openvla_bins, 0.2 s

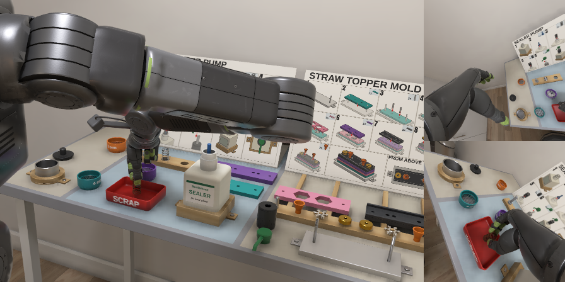R -178 86 1027, -5 93 36, -24 -36 90, 14, tips 15 30 124, 23 59 125, 7 59 125, -10 43 56, -22 42 51. L -314 -345 968, -5 93 36, -2 36 -93, 96, tips 15 12 123, 21 -106 124, 4 -106 125, -13 -107 122, -28 -104 102. Camera 516, 5 -93 -36

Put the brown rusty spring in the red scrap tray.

128 129 128 128 128 128 1 128 128 128 128 128 128 128 128 128 128 128 128 128 128 128 128 128 128 128 128 128 255 128 128 128 128 128 128 128 128 128 128 128 128 128 128 128
